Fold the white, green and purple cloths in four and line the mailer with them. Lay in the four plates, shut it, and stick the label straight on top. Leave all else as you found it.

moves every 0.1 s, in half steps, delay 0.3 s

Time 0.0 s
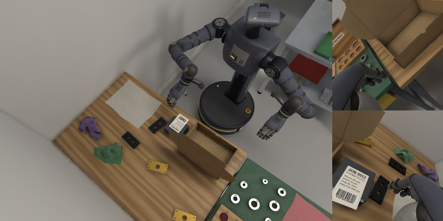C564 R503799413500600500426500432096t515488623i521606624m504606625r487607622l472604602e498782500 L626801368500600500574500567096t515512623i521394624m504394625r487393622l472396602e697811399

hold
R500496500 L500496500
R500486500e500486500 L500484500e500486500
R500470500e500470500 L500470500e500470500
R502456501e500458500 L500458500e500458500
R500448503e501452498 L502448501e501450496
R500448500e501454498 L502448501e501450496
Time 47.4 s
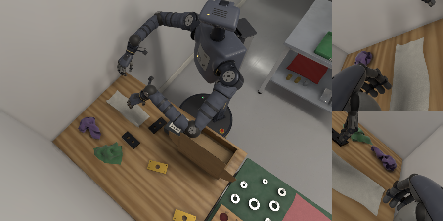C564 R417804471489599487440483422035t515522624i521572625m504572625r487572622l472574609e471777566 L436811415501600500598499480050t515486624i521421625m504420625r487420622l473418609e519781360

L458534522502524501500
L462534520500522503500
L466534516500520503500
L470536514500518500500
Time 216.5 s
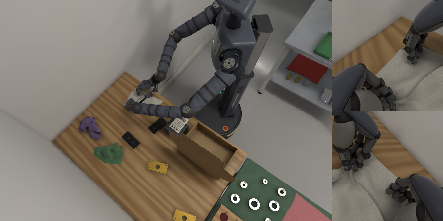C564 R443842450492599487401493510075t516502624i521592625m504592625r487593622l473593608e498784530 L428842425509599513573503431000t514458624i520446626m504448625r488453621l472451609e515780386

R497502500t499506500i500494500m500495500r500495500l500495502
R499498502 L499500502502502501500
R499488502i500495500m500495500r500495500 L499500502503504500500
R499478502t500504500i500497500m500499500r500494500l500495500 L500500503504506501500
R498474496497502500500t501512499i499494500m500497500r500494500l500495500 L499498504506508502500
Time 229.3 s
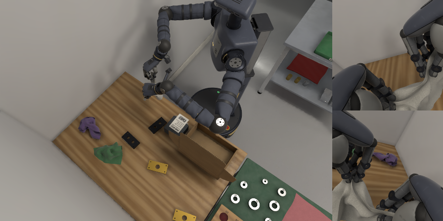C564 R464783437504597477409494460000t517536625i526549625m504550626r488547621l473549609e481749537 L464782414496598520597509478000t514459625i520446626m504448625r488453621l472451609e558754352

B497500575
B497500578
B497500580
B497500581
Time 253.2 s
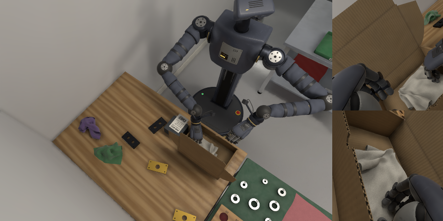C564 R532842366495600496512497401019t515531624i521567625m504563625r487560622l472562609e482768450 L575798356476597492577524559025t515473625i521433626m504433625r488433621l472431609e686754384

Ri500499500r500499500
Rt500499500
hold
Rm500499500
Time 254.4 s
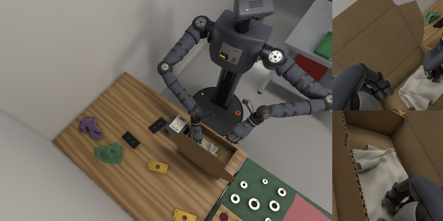C564 R532842366497600497512498401018t515531624i521566625m504562625r487559621l472561609e482768450 L575798356476597492577524559025t515473625i521433626m504433625r488433621l472431609e686754384

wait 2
Rt500502500i500498500
Rt501507499i500496499m500498499
Rt501508498i500495499
Rt501507498i500495499m500498499l500499500
Rt500505499m500498500r500499500
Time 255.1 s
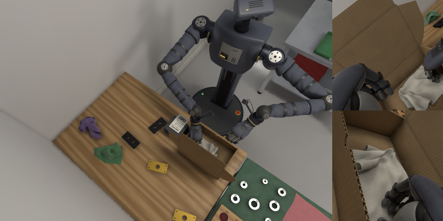C564 R532842366497600497512498401016t515532623i521565625m504561625r487559621l472561609e482768450 L575798356476597492577524559025t515473625i521433626m504433625r488433621l472431609e686754384

R499508502t500502500l500499500
Rr500499500l500499500
R497510503t500502500i500497500m500499500r500498500l500498500
Rm500498500
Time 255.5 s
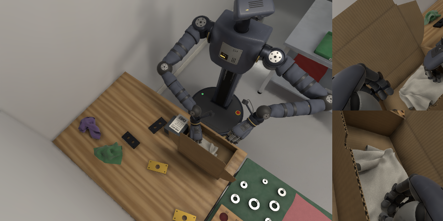C564 R532843365498600497512497401005t516540622i521561624m504558625r487558621l472560609e482768450 L575798356476597492577524559025t515473625i521433626m504433625r488433621l472431609e686754384

hold
R499510504t500502500i500496499m500498500r500498500l500498500
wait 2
Rt500501500i500497500m500498500r500499500l500499500
Rt500501500r500499500
R499504502502502501500t500502500l500499500
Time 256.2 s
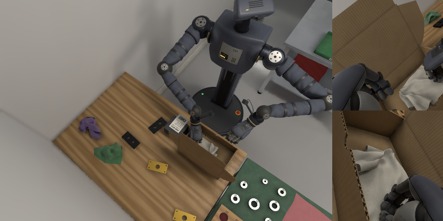C564 R532843365498600497512497401000t516543622i521558624m504556624r487555622l472557609e482769451 L575798356476597492577524559025t515473625i521433626m504433625r488433621l472431609e686754384

R501494498i500497500m500499500r500498500l500498500
R503488497503502503500t500502499i500497499m500499499
Rt500503499i500497499m500498499r500498500l500498500
R500502500498500499500m500498500
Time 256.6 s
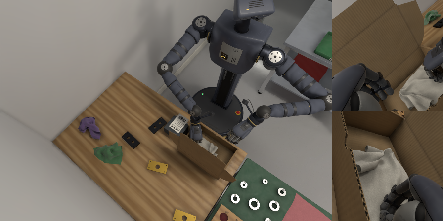C564 R532842366497600497511497401000t516544622i521557624m504554624r487554622l472556609e482768450 L575798356476597492577524559025t515473625i521433626m504433625r488433621l472431609e686754384

R499506502r500499500
hold
hold
hold
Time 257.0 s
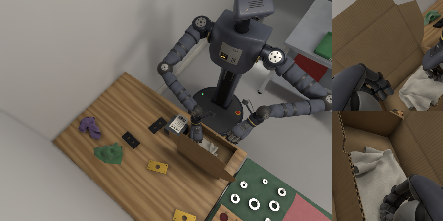C564 R533842365497600497511498401000t516544622i521555624m504552624r487551622l472553609e482768450 L575798356476597492577524559025t515473625i521433626m504433625r488433621l472431609e686754384

R501498498t499488502i500506501m500510501r500511500l500509500
R501498496501500498500t499479502i500514501m500517501r500515500l500518500
R501498493t499473502i500522501m500520501r500524500l500522500
R500500494t500479501i500519500m500519500l500516500
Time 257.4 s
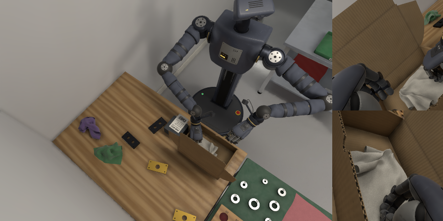C564 R532842365497600497511498401000t516542622i521556624m504554625r487554622l472555609e482768450 L575798356476597492577524559025t515473625i521433626m504433625r488433621l472431609e686754384

R501500496i500511500r500512500l501512499
Rr500506500
hold
Rl500502500
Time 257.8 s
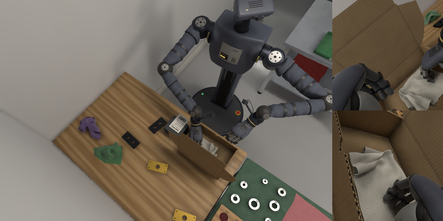C564 R532842364498600498511498401049t515515625i521579625m504578625r487577622l472579609e483768449 L575798356476597492577524559025t515473625i521433626m504433625r488433621l472431609e686754384

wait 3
R499502502
R499506502
R500506500
R500508500
hold
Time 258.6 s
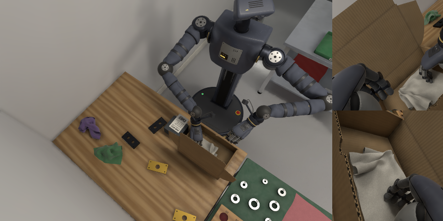C564 R533842364498600498511498401052t515513625i521580625m504580625r487580622l472583609e483768449 L575798356476597492577524559025t515473625i521433626m504433625r488433621l472431609e686754384

hold
Rt500501500
hold
hold
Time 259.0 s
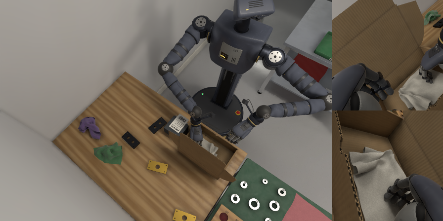C564 R533842364498600498511498401052t515513625i521580625m504580625r487580622l472583609e483769449 L575798356476597492577524559025t515473625i521433626m504433625r488433621l472431609e686754384

hold
Rm499501500
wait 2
Rt500505500i500495500m500495500r500495500l500494500
R499506502
Ri500495500m501495500r500495500l500494500
Rt500505500i500495500m500495500r500495500l500494500
Rt500505500i500495500m500495500r500495500l500494500
R499504502i500495500m500495500r500495500l500495500
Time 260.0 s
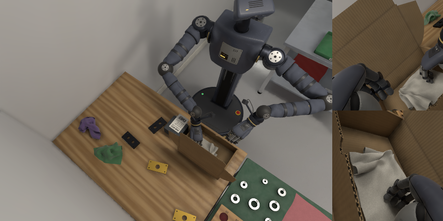C564 R533842364498600497511498401046t515516625i521578625m504576625r487576622l472577609e483769449 L575798356476597492577524559025t515473625i521433626m504433625r488433621l472431609e686754384

Rt501505500i500495500m500495500r500495500l500495500
R499506502t500505500i500495500m500495500r500495500l500495500
Rt500505500i500494500m500495500r500495500l500495500
Rt500506500i500494500m500495500r500495500l500495500
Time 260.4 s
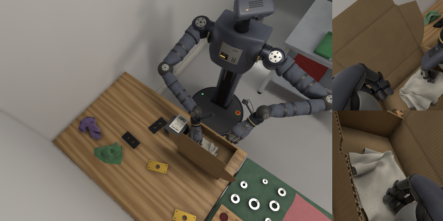C564 R533842364498600497511498401036t515520625i521574626m504569625r487569622l472570609e483769449 L575798356476597492577524559025t515473625i521433626m504433625r488433621l472431609e686754384

Rt500506500i500494500m500495500r500495500l500495500
R499506502t500506499i500493499m500495500r500495500l500495500
Rt500506499i500493499m500495500r500494500l500495500
Rt500505500i500493500m500495500r500494500l501495500
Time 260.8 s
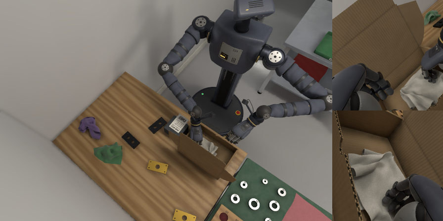C564 R533842364498600497511497401025t515526625i521570626m504563625r487563622l472563609e483769449 L575798356476597492577524559025t515473625i521433626m504433625r488433621l472431609e686754384

Ri500495500m500495500r500494500l501495500
Rt500504500i500494500m500495500r500494500l500495500
Rt500505500i500492499m500495500r500494500l500495500
Rt500506500m500495500r500494500l500495500
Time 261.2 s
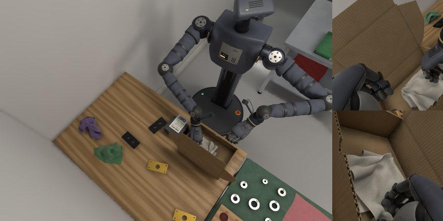C564 R533842364498600497511497401013t515532625i521564626m504557625r487555622l473557609e483769449 L575798356476597492577524559025t515473625i521433626m504433625r488433621l472431609e686754384

Rt500505500i500493499m500495500l500495500
Rt500507500i500498500m500494500
Rt500508499
Rt501508498i500495499
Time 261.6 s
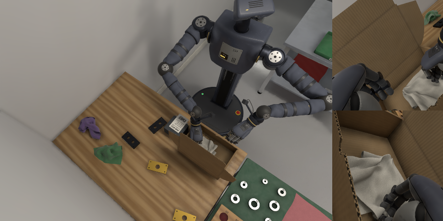C564 R533842364498600497511497401005t515535625i521559626m504552626r487548622l472551609e483769449 L575798356476597492577524559025t515473625i521433626m504433625r488433621l472431609e686754384

Rt501513496i499491498m501495497
Rt502517494i499488496m501494496 Lt500503500i500497500m500497500r500497500l500497500
R502500501501498498500t503525490i499484494m501492495 L501500498500498500500t500510500i500490500m500490500r500490500l500489500
R502490501t504529488i499483494m501490495 L503498497500496500500l500490500
R503470500500500497500t503527488 L505494494501494498500
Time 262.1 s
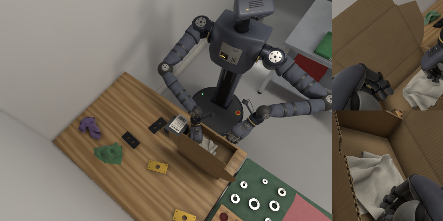C564 R533842364498600497511497401000t514538625i521557626m504550627r487547622l472549609e483769449 L575798356476597492577524559026t515474625i521433625m504433625r488432621l472431609e686754384

R504452498500500494500i498487494 L508490494503492500500
R503440500498500496500i498486494 L511490493504490501500
R500436500497500497500 L512488492507490504500
R502438501495502496500i499485494e485470506 L513488490512490508500
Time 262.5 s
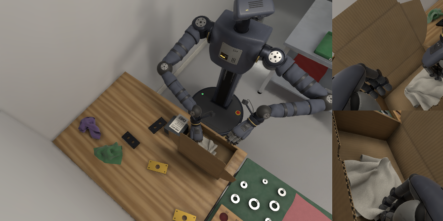C564 R533836364501600497512497401000t515542624i521554626m503548626r487547622l472549609e482766450 L576797354477597492575523562044t515483625i521424626m504424625r488423622l472421609e686754384

R503438503493504496500e484468507 L515488489515490510500
R500438503491504498500 L513488490518492513500
R500436503491504498500 L512486492518492515500
R499436502491504498500 L511486491518492515500
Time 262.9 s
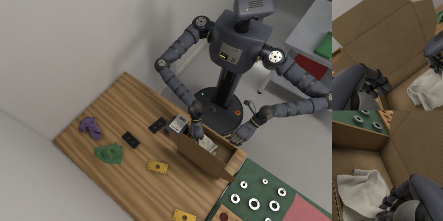C564 R534823364503600493510493401000t515543624i521554626m503548626r487547622l472549609e478759451 L579795353473596499569521570045t515483625i521423626m504423625r488423622l472421609e688752386

R499440502491504498500 L509488492519492518500
R499438502490506497500 L508488494517492517500
R500440503490506497500e489478509 L505488494517492517500
R499440504488506495500e488478511 L501486498514494517500
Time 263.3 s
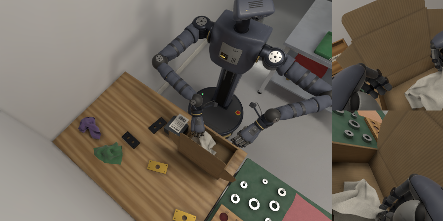C564 R534809364504599486507486401000t515543624i521554626m503548626r487547622l472549609e475755453 L581792351461592510562518576045t515483625i521423626m504423625r488423622l472421609e692750390

R495440506487506497500e486480514 L502488501514494517500
R492442509487506497500e486486517 L502488501516492519500
R495438509485506496500e485484518 L500486500516492519500e509492511
R492440512484508494500e483484520 L502488501516494519500
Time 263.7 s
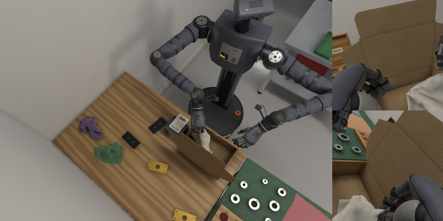C564 R533796364505597477502477403000t515543624i521554626m503548626r487547622l472549609e472751456 L581789351449584518556516581045t515483625i521423626m504423625r488423622l472421609e694748392

R491442514483508496500e486492520 L500490503516494519500
R490440512481508497500e486492520 L499488502514494520500e506492508
R487442512484508497500 L497490500514494520500
R487442512484506497500 L499490502514492520500
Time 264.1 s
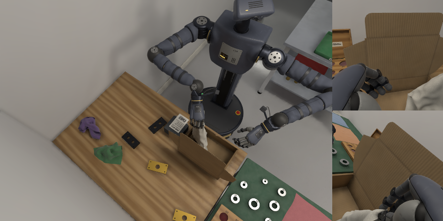C564 R532783366507594465496466406000t515543624i521554626m503548626r487547622l472549609e469748461 L581786351437574525550514586045t515483625i521423626m504423625r488423622l472421609e696746394

R490438512481506497500 L499486502514492520500
R488442514481508497500 L499490504513494519500
R490442512483508499500 L497488503513494519500
R491442511484506500500e494480510 L496488505513494519500
